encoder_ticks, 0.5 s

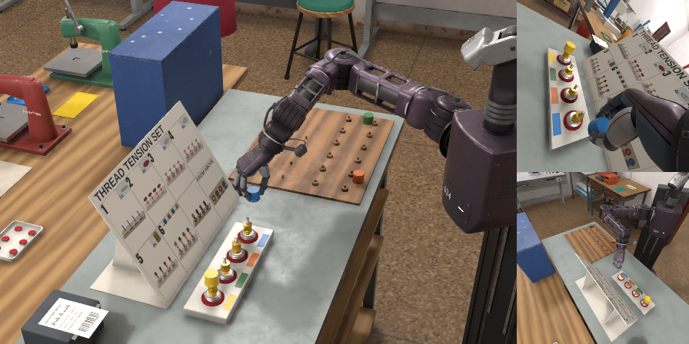R joints 102 61 -100 113 69 -62 49, 521 -208 126, -1 0 -100, 99 16 -1, 22, tips 13 21 104, 18 54 105, 3 56 105, -11 48 102, -23 50 92. Torso joints 606. Base. Camera 834 1130 1127, -19 -80 -57, -97 25 -2
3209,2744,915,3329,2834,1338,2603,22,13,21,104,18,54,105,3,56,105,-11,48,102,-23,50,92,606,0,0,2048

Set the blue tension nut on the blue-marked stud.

3178,2663,905,3273,2805,1373,2625,7,13,33,101,17,46,103,3,51,104,-11,49,102,-23,51,92,609,0,0,2048
